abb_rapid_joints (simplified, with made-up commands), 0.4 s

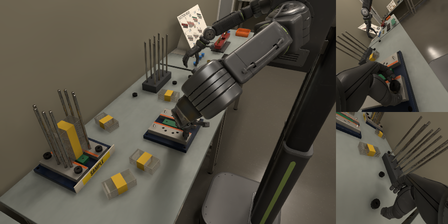R joints 53 65 -86 90 88 -25 -22, 497 -310 88, 0 0 -100, 78 63 0, 45, tips 13 11 105, 17 69 105, 3 69 105, -11 69 102, -23 71 91. L joints 71 70 -127 114 -101 10 147, 320 231 56, 0 0 -100, -34 94 0, 38, tips 13 -14 105, 20 -65 105, 6 -65 106, -9 -34 55, -18 -33 50. Torso joints 907. Base. Camera 103 882 691, 33 -72 -61, -91 -42 1
T_ROB_R: MoveAbsJ [52.9,65.2,-86.0,90.1,88.2,-24.6,-22.1], v10, fine, tool0;
T_ROB_R: g_MoveTo 45.4;
T_ROB_R: Set_thumb [12.6,10.7,104.8];
T_ROB_R: Set_index [17.4,68.6,105.4];
T_ROB_R: Set_middle [3.3,68.7,105.2];
T_ROB_R: Set_ring [-10.5,69.3,102.3];
T_ROB_R: Set_little [-23.2,70.8,91.5];
T_ROB_L: MoveAbsJ [70.6,70.0,-126.6,114.3,-100.9,10.3,147.3], v10, fine, tool0;
T_ROB_L: g_MoveTo 38.1;
T_ROB_L: Set_thumb [12.7,-14.0,104.5];
T_ROB_L: Set_index [20.3,-64.6,105.4];
T_ROB_L: Set_middle [5.9,-64.7,105.7];
T_ROB_L: Set_ring [-8.6,-34.1,55.0];
T_ROB_L: Set_little [-17.8,-32.6,50.0];
Set_torso [907.1];
Set_base [0.0,0.0,0.0];

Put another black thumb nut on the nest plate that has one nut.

T_ROB_R: MoveAbsJ [53.2,65.5,-86.0,90.5,87.9,-24.8,-21.7], v10, fine, tool0;
T_ROB_R: g_MoveTo 45.5;
T_ROB_R: Set_thumb [12.8,10.4,104.8];
T_ROB_R: Set_index [17.3,68.9,105.0];
T_ROB_R: Set_middle [3.3,68.3,105.3];
T_ROB_R: Set_ring [-10.6,69.9,102.3];
T_ROB_R: Set_little [-23.2,70.6,91.5];
T_ROB_L: MoveAbsJ [46.7,74.1,-100.1,117.5,-127.1,15.4,174.7], v300, fine, tool0;
T_ROB_L: Set_thumb [12.0,-13.4,104.7];
T_ROB_L: Set_index [20.8,-64.6,105.3];
T_ROB_L: Set_middle [5.9,-64.8,105.7];
T_ROB_L: Set_ring [-8.6,-34.3,54.4];
T_ROB_L: Set_little [-17.7,-32.8,49.8];
Set_torso [904.5];
